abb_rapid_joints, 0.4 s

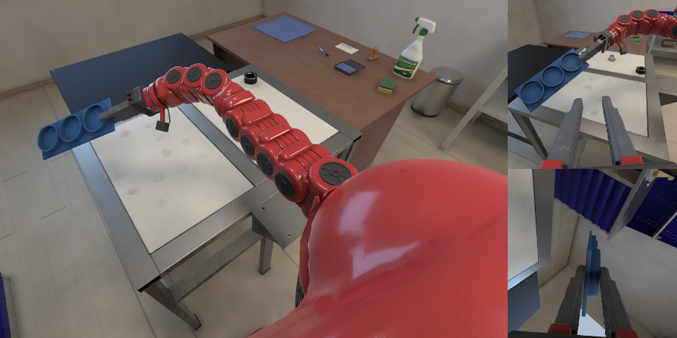R joints 50 29 -24 2 60 -22 -8, 809 -71 231, 50 79 -36, -22 52 83, 20. L joints 72 28 -26 7 68 -33 118, 673 200 303, 31 -88 -35, -93 -36 9, 27. Torso joints 594. Camera 145 -47 665, 50 -40 -77, -62 -78 0
T_ROB_R: MoveAbsJ [49.6,29.0,-24.1,2.4,60.1,-21.7,-7.8], vmax, fine, tool0;
T_ROB_R: g_MoveTo 19.6;
T_ROB_L: MoveAbsJ [72.1,28.3,-26.2,6.9,67.5,-33.5,117.7], vmax, fine, tool0;
T_ROB_L: g_MoveTo 27.1;
Set_torso [594.2];

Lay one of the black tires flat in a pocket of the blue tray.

T_ROB_R: MoveAbsJ [48.7,27.1,-22.1,4.4,48.4,-18.9,-26.9], vmax, fine, tool0;
T_ROB_R: g_MoveTo 0.0;
